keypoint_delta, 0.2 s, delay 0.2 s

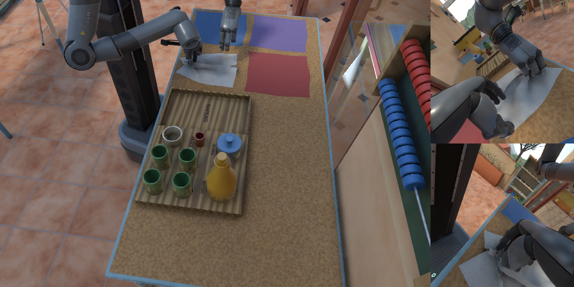R -93 813 1006, 0 100 0, 14 0 99, 0, tips 19 43 121, 25 58 124, 6 48 124, -14 43 56. L 47 763 1062, 0 100 1, 14 -1 99, 50, tips 17 -14 124, 27 -80 125, 6 -80 125, -13 -41 67. Base. Camera 836, 0 81 59, 100 0 0

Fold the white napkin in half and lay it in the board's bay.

R500500500497500477503500522t497482503i501511501m500519501r500499507 L493501503495500468504500532t500483500i498519500m500518500r500500499 B500500500
